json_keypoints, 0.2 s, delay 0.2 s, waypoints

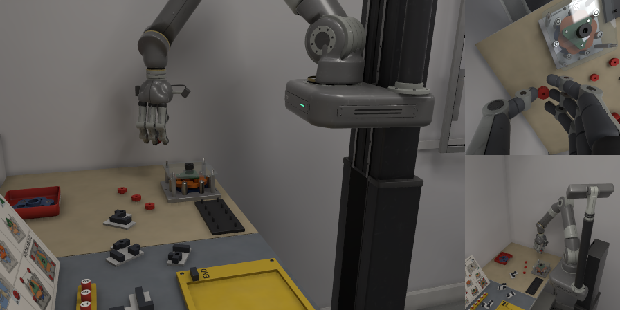R 505 -263 142, 1 0 -100, 34 94 0, 19, tips 0 -20 175, 30 16 176, 0 23 178, -30 16 177. Base. Camera 500 1081 467, -16 -95 -28, -99 16 2
{"arm": {"points": [503.7, -262.9, 262.0, 498.1, -281.9, 142.0, 511.3, -244.8, 141.9], "thumb": [0.0, -20.1, 174.5], "index": [30.3, 16.0, 176.2], "middle": [0.0, 22.6, 178.4], "ring": [-30.3, 15.6, 176.7]}, "base": [0.0, 0.0, 0.000]}

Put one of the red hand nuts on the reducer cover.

{"arm": {"points": [425.9, -232.7, 261.8, 432.0, -243.5, 141.7, 419.0, -221.3, 141.9], "thumb": [0.0, -15.6, 173.0], "index": [30.3, 15.7, 176.1], "middle": [0.0, 13.2, 175.4], "ring": [-30.3, 16.0, 176.9]}, "base": [0.2, -0.1, 0.000]}
